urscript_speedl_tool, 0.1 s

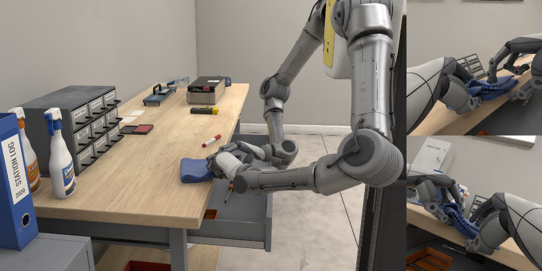R 60 523 1216, -78 56 -29, -60 -79 7, 39, tips 14 24 134, 25 79 136, 7 79 135, -11 43 71. L 27 514 1160, -41 66 63, 55 73 -40, 11, tips 17 -38 133, 26 -66 135, 7 -65 135, -11 -46 60. Camera 688, -1 32 95, 100 3 0

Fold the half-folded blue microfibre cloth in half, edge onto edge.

speedl(in_tool([0.017, 0.011, 0.020, 0.00, 0.00, 0.00]), a=5) # right
rq_move(178) # right
set_thumb([0.004, 0.013, 0.000]) # right
set_index([0.000, -0.022, 0.000]) # right
set_middle([0.000, -0.021, 0.000]) # right
set_ring([0.000, 0.000, 0.000]) # right
speedl(in_tool([0.005, 0.000, -0.002, 0.00, 0.00, 0.00]), a=5) # left
rq_move(255) # left
set_thumb([-0.001, 0.014, 0.002]) # left
set_index([0.000, 0.000, 0.000]) # left
set_middle([0.000, 0.000, 0.000]) # left
set_ring([0.000, 0.009, 0.010]) # left
